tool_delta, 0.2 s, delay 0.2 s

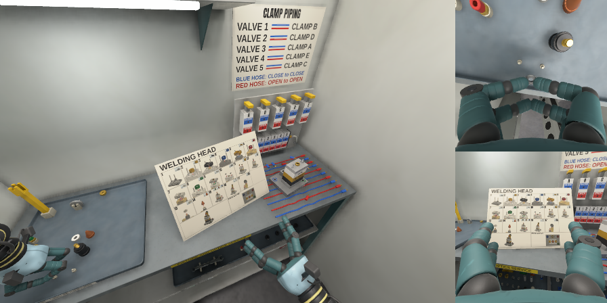R 113 464 206, -51 -7 86, 86 0 51, 112, tips 19 -66 131, 19 66 131, -19 66 131, -19 -66 131. L -504 557 138, 0 100 0, 86 0 52, 5, tips 19 10 108, 19 -11 108, -19 -6 108, -19 6 108. Base. Camera 1475, 0 62 78, 100 0 0

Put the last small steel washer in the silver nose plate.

R500500500500500500500t500500500i500500500m500500500r500500500 L495524486500500499495t500498499i500505497m500506496r500494496 B500500500
